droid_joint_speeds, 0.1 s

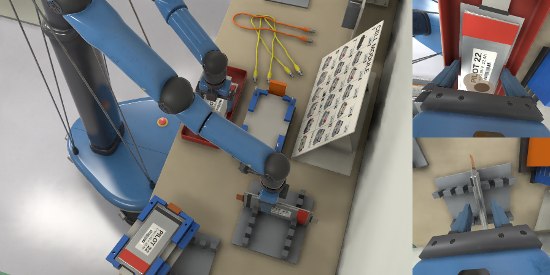R joints 14 46 33 0 -79 -13, 652 -356 98, 0 0 -100, 2 100 0, 45. L joints -39 7 82 0 -89 -51, 387 -34 22, 0 0 -100, 100 -1 0, 94. Torso joints 802. Base. Camera 704 -1035 1677, -16 46 -87, 95 31 -2

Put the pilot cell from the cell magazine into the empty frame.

[0.00, -0.01, 0.02, 0.00, -0.02, 0.00, 0.95, 0.00, 0.00, 0.00, 0.00, 0.00, 0.00, 0.00, 0.000, 0.000, 0.000, 0.00]
